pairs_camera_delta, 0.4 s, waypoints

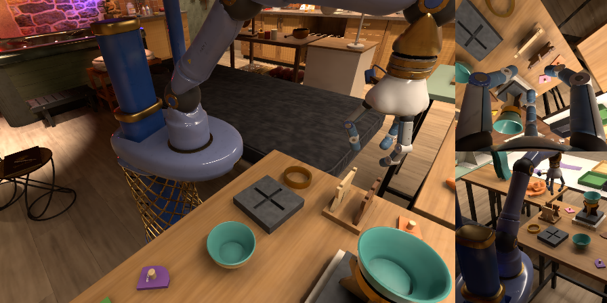R 292 -5 467, 4 81 59, 89 24 -39, 51, tips 0 -34 147, 29 17 147, -29 17 147. Base. Camera 488, -5 -81 -59

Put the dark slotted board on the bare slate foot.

position x=+38 y=+65 z=+43 rotation rx=+0.3 ry=+14.1 rz=+9.4 grip=+1 thumb thumb_x=+0 thumb_y=+0 thumb_z=+0 index index_x=+0 index_y=+0 index_z=+1 middle middle_x=+0 middle_y=+0 middle_z=+1
